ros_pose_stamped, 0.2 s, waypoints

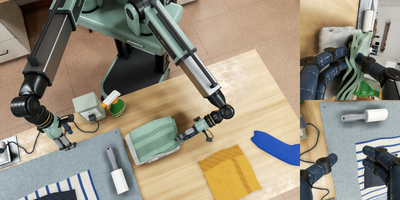R 693 149 1154, 10 29 -95, 71 65 27, 40, tips 0 -29 146, 12 28 146, -12 28 146. L 484 532 955, 72 -58 -38, 29 -23 93, 8, tips 0 16 146, 12 -12 146, -12 -6 147. Camera 700 507 2008, -30 -16 -94, -41 91 -2
right_pose: {position: {x: 0.6934, y: 0.1485, z: 1.1542}, orientation: {x: -0.389, y: -0.908, z: -0.155, w: 0.011}}
right_gripper: {position: 0.0400}
right_thumb: {thumb_x: 0.0000, thumb_y: -0.0291, thumb_z: 0.1456}
right_index: {index_x: 0.0115, index_y: 0.0279, index_z: 0.1464}
right_middle: {middle_x: -0.0115, middle_y: 0.0281, middle_z: 0.1463}
left_pose: {position: {x: 0.4842, y: 0.5318, z: 0.9552}, orientation: {x: 0.747, y: 0.359, z: 0.241, w: 0.504}}
left_gripper: {position: 0.0076}
left_thumb: {thumb_x: 0.0000, thumb_y: 0.0159, thumb_z: 0.1456}
left_index: {index_x: 0.0115, index_y: -0.0118, index_z: 0.1461}
left_middle: {middle_x: -0.0115, middle_y: -0.0059, middle_z: 0.1470}

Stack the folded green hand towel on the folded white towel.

right_pose: {position: {x: 0.6933, y: 0.1492, z: 1.1539}, orientation: {x: -0.391, y: -0.908, z: -0.151, w: 0.012}}
right_thumb: {thumb_x: 0.0000, thumb_y: -0.0295, thumb_z: 0.1455}
right_index: {index_x: 0.0115, index_y: 0.0280, index_z: 0.1463}
right_middle: {middle_x: -0.0115, middle_y: 0.0282, middle_z: 0.1462}
left_pose: {position: {x: 0.4831, y: 0.5335, z: 0.9529}, orientation: {x: 0.746, y: 0.365, z: 0.244, w: 0.501}}
left_gripper: {position: 0.0106}
left_thumb: {thumb_x: 0.0000, thumb_y: 0.0199, thumb_z: 0.1446}
left_index: {index_x: 0.0115, index_y: -0.0193, index_z: 0.1461}
left_middle: {middle_x: -0.0115, middle_y: -0.0164, middle_z: 0.1465}
